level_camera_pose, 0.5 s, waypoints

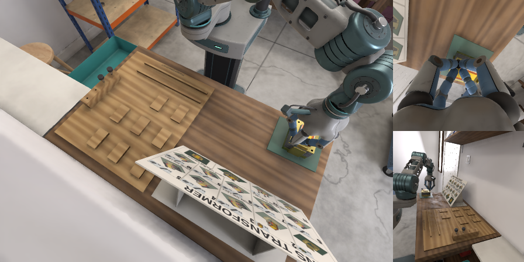R 312 512 221, 0 100 0, 77 0 64, 12, tips 0 -15 157, 15 0 157, 0 15 158, -15 0 157. Base. Camera 617, 1 91 42, 100 -1 0
R578628305500600500577500564012t500500500i500500500m500500500r500500500 B500500500

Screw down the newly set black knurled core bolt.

R578628305500600500475500597012
